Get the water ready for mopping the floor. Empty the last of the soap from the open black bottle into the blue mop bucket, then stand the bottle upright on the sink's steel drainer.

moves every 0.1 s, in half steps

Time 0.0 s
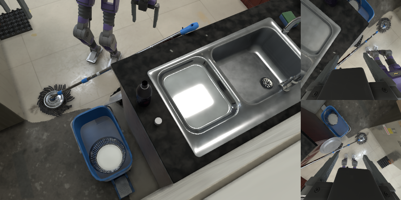C566 R387667412500600500404500529080e384623513 L507686424500600500404500529080e471604520

hold
R497500501 L501502498497500501500
R496500501 L500504494496498501500
R493500502 L499508485491494503500
R488500505 L496512473484492505500
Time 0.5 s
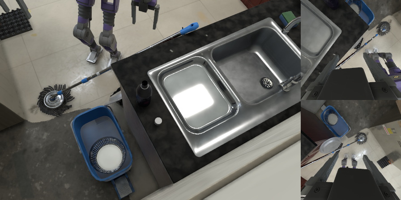C566 R386667412500600500404500529080e384623513 L507687422498600494404500527080e471604520

R481500507 L497516465477490505500
R477500507 L495522456470488507500
R474500508 L494526446464484507500
R472500508 L495528437460482506500
R470500509 L496530434456482505500
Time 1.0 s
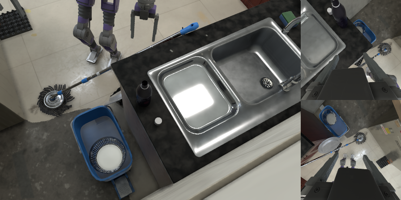C566 R379667414500600500404500529080e382620516 L506694407496593463401500513080e471604521

R470500509 L496528434455480504500
R470500509 L497528436455480504500
R467500510 L497528436455480502500
R470500509 L499526437456480500500
R470500507 L499524437456480499500
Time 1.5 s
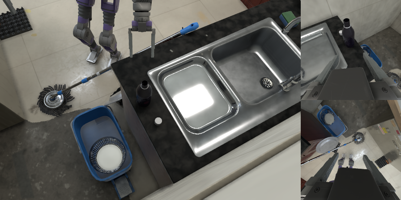C566 R370667417500600500404500529080e379618519 L505702389505569428400500493080e472606516

R472500508 L500522441459482495500
R474500508 L500520449464484495500
R479500508 L501518458468486496500
R481500507 L500514466474490496500
R486500504 L499510477484492497500
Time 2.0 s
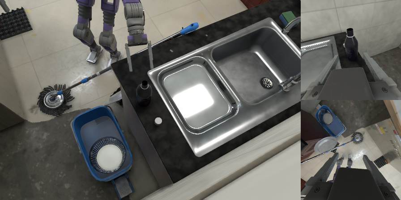C566 R364667419500600500404500529080e377617521 L505707377517544412402500481080e474612502

R491500503 L498506487490496497500
L500502494494498498500
hold
hold
L501500498
R498500499 L501504492
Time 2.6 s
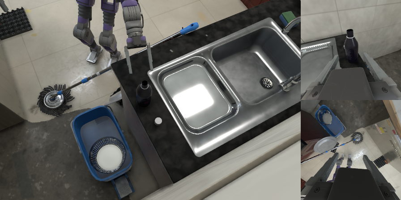C566 R363667419500600500404500529080e377617521 L505707376519541411402500479080e474614499

L502508482
L505512464
L508518448
L510526438
L511528434
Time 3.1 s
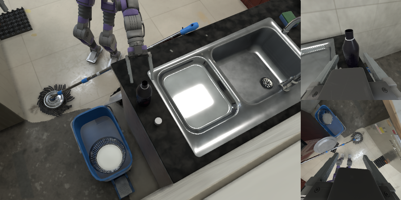C566 R363667419500600500404500529080e377617521 L507711367519541411402500479080e476620491

L510524442
L510520455
L507516465
L508514469
L506512475
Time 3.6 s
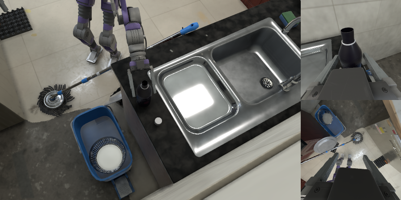C566 R363667419500600500404500529080e377617521 L509717352519541411402500479080e478629482

L504508480
L501504490
hold
hold
L500500500500500500460
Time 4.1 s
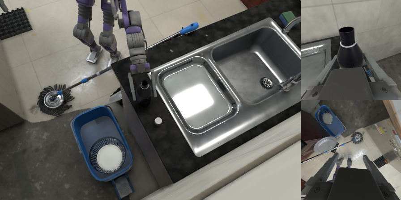C566 R363667419500600500404500529080e377617521 L510718349519541411402500479080e479631480

L500500500500500500460
L500500500500500500460
L500500500500500500460
L500500500500500500490
L500500500500500500490
L500496500500500500490
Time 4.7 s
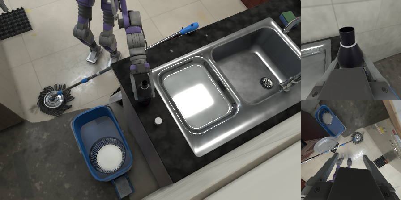C566 R363667419500600500404500529080e377617521 L510718349519541411402500479064e479631480

L500490500
L500478500
L500464500
L500456500
L500452500
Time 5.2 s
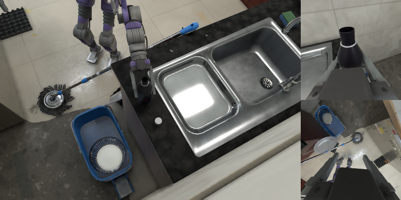C566 R363667419500600500404500529080e377617521 L510711349519541411402500479064e478627484

L500460500
L499474502
L500486500
L500494500
L500498500
hold
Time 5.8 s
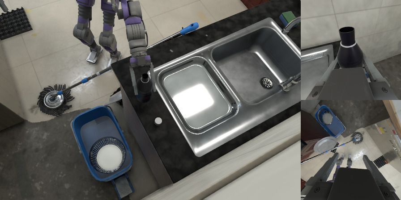C566 R363667419500600500404500529080e377617521 L510705349519541411402500479064e477624487

hold
L491500501500498500500
L480500504500496500500
L464498507500494500500
L446500510500492500500
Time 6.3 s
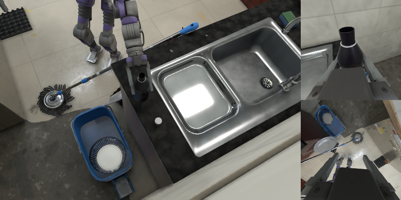C566 R363667419500600500404500529080e377617521 L506705350522541411403500476064e475623487

L424502513500490500500
L408502517500486500500
L400504518500484500500
L396506521500484500500
L395510521500484500500
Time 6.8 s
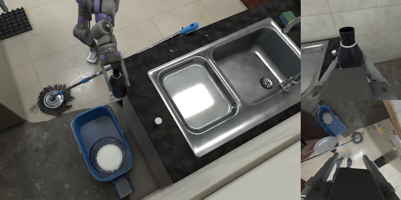C566 R363667419500600500404500529080e377617521 L481706355533541415407500464064e464621489

L395516519500484500500
L395520519500484500500
L397524519500484500500
L402528519500484500500
L408528519500486500500
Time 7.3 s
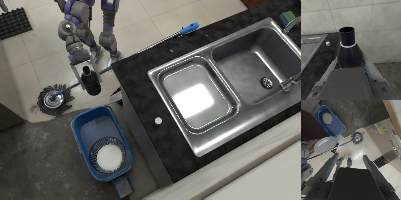C566 R363667419500600500404500529080e377617521 L452712360545540421413500450064e450627486

L422524515500488500500
L440520510500492500500
L460514508500494500500
L475508505
L489504501
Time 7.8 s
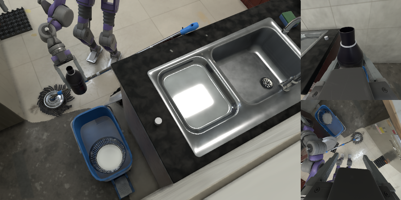C566 R363667419500600500404500529080e377617521 L437716363551540424417500444064e442633484

L497500501
hold
hold
L500500500
R500506500 L500506500
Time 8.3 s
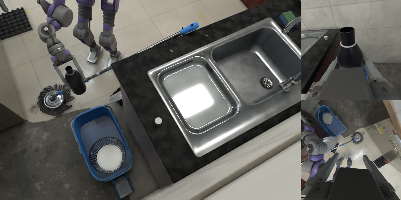C566 R363667419500600500404500529080e377617521 L437717363551540424417500444064e441633484

R502516501e500518500 L501516503e501516503
R501524503e501536498 L501524503e504528508
R501530503e499548496 L501530503e505538510
R499534502e500552494 L499532502500500500500e504542508
R498544499e499554496 L500542500e502548507
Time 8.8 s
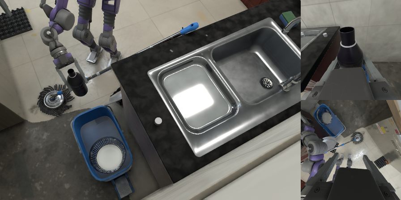C566 R363675420500600500404500529080e377626521 L437724364551541424417500444064e442641485

R499550497e501554496 L499550497e501552503
R500548500e501548498 L501548498e500550500
R500542500e501546498 L501542498e501544503
R500540500e499546496 L498538499e501540503
R501540498e499546496 L498538499e501540503
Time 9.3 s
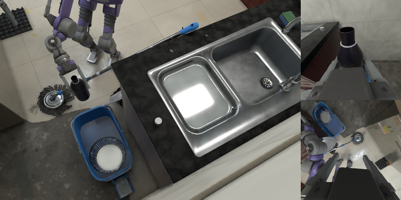C566 R363688420500600500404500529080e377640520 L437737363551541424417500444064e442655486

R501540498e499544496 L500540500e501542503
R500542500e499544497 L500542500e500542500
R500544500e499544497 L500544500e500544500
R500544500e499544497 L500544500e500544500
R500546500e499544497 L501544498e501544498
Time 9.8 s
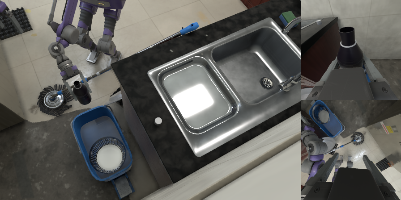C566 R363700419500600500404500529080e377652520 L437749363551541424417500444064e442667486

R500546500e499546497 L499546497e501544498
R501544498e499546496 L498546499e501544498
R499540497e497546495 L500540500e500540500
R498540499e497546495 L500540500e502538501
R500542500e499544497 L500542500e501540498
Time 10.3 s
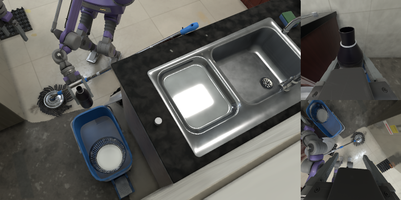C566 R363712419500600500404500529080e377665519 L437761363551541424417500444064e443679485

R500542500e499544497 L500542500e501540498
R500544500e499544497 L500542500e501540498
R500544500e499544497 L498542499e501540498
R500542500e499542497 L498542499e501540498
R500540500e498540499 L500540500e501538498
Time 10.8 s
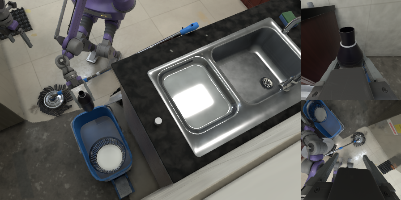C566 R363724419500600500404500529080e376677519 L437773363551541424417500444064e443690485

R500540500e498538499 L502540501e501536498
R500538500e499534502 L500538500e501534498
R501534503e499528502 L500532500e501530498
R501528503e499528502 L499526502e500526500
R500520500e500520500 L501520503e500518500
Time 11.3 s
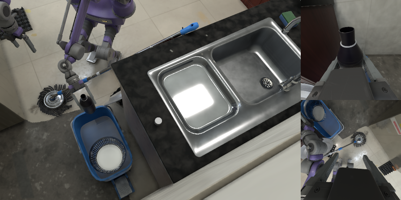C566 R363734419500600500404500529080e376686519 L437783363551541424417500444064e443699485

R500512500e499508502 L500512500
L500506500
hold
R500502500
hold
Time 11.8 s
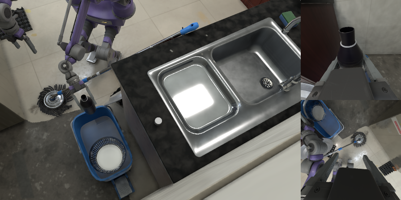C566 R363735419500600500404500529080e376687520 L437785363551541424417500444064e443700484

hold
L500512500503502497500
L500524500504504493500
L500534500507506490500
L498542499511508485500
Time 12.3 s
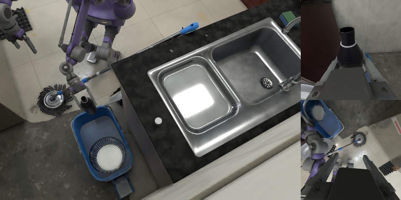C566 R363735419500600500404500529080e376686520 L437789363551541424416506446064e442703483

L498556499515512480500
L498572499519514473500
L501582498524518466500
L503586499527520462500
L508582501527522461500
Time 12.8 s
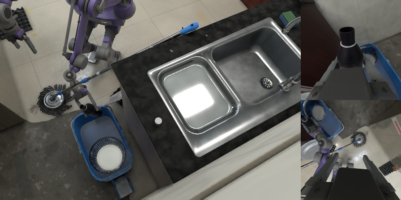C566 R363735419500600500404500529080e376686520 L437809363551541425416540464064e438716475

L514578502528522459500
L520570504528522459500
L524562504530522459500
L528554503530522459500
L531546502527522461500
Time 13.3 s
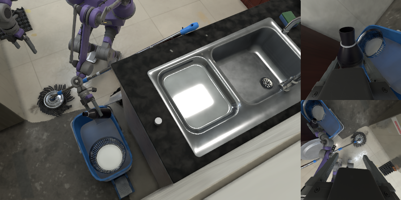C566 R363735419500600500404500529080e376686520 L443828364551541425435576496064e438729470

L528536498526522460500
L524528497526520460500
L518520495523518461500
L513512492519518462500
L509506490516516463500
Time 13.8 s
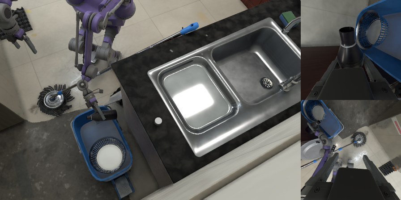C566 R363735419500600500404500529080e376686520 L449835362552538424469592525064e440735467

L507502492514514464500
L505498491513514466500
L503498490512512468500
L501496490511512466500
L499496491509510465500
